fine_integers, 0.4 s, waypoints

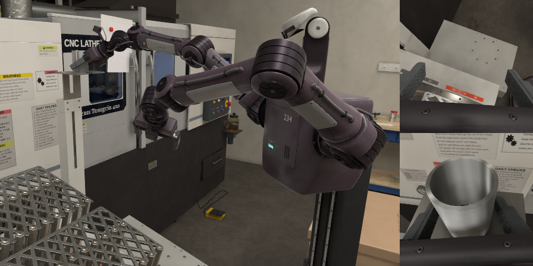R 677 -702 1544, 73 -45 -51, -53 -85 0, 76. L 458 -186 1361, -19 -70 -69, -85 47 -25, 110. Camera 676 844 1656, -32 -92 -25, -95 32 4
67705,-70167,154410,24163,-6954,13850,7584,45811,-18638,136073,11472,-21941,7890,10985

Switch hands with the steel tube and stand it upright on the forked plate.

67634,-70134,154338,24175,-6965,13827,8780,45817,-18621,136064,11472,-21938,7895,10985
